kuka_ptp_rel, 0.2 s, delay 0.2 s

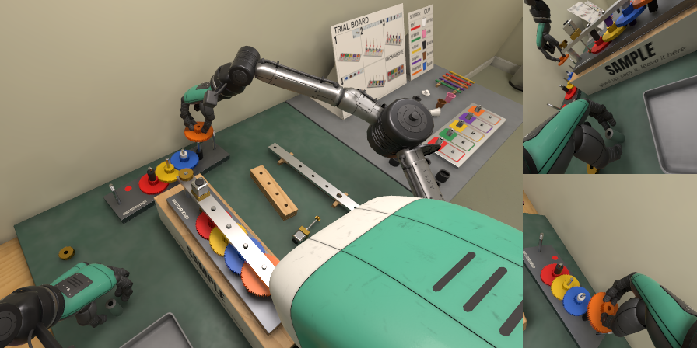R joints 137 26 -103 67 103 -60 14, 724 -77 135, 4 2 -100, 89 46 4, 17, tips 15 33 124, 24 64 125, 7 66 125, -10 42 58, -22 41 53. L joints 94 85 -59 118 115 -73 -33, 477 262 40, 0 0 -100, -41 91 0, 32, tips 15 -23 125, 24 -70 125, 7 -71 126, -10 -40 66, -21 -39 60. Torso joints 84. Base. Camera 201 189 621, 48 -46 -75, -62 -78 8

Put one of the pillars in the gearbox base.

R: PTP_REL {A1 -0.53, A2 0.23, A3 -0.27, A4 0.78, A5 -0.87, A6 0.77, A7 0.97}
R: GRIP(1.8)
L: PTP_REL {A1 -0.02, A2 0.04, A3 0.00, A4 -0.03, A5 0.04, A6 0.01, A7 -0.08}
L: GRIP(32.4)
